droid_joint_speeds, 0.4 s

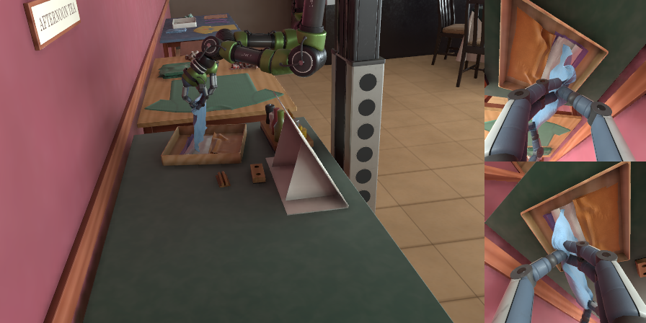R joints -7 -18 115 -23 -53 -135, 452 -202 208, 20 10 -97, -87 48 -13, 0, tips 0 -6 142, 12 5 144, -12 6 144. L joints -34 0 100 -24 -60 -125, 496 -34 221, 13 -24 -96, 98 20 8, 0, tips 0 -2 143, 12 -14 146, -12 -18 145. Torso joints 840. Base. Camera 467 1622 743, -7 -90 -42, -99 11 -7

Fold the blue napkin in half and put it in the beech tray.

[0.00, 0.00, 0.00, 0.00, 0.00, 0.00, 1.00, 0.000, 0.000, 0.000, 0.000, 0.000, 0.000, 0.000, 0.000, 0.000, 0.00, 0.00, 0.00, 0.00, 0.00, 0.00, 1.00, 0.000, 0.000, 0.000, 0.000, 0.000, 0.000, 0.000, 0.000, 0.000, 0.000, 0.000, 0.000, 0.000]
